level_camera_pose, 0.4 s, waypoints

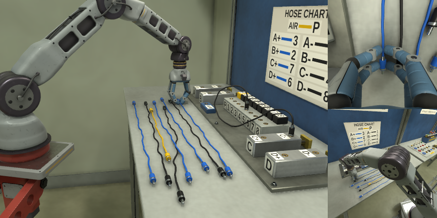R 71 386 1291, 1 100 -1, -97 1 -23, 1, tips 18 -7 148, 18 10 147, -18 13 146, -18 -13 146. Base. Camera 402, 0 32 95, 100 0 0
R518597573501600499403501477001t500500500i500500500m500500500r500500500 B500500500

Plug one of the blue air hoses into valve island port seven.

R518592572500600500402500479000t500515493i500479490m500484493r500516493
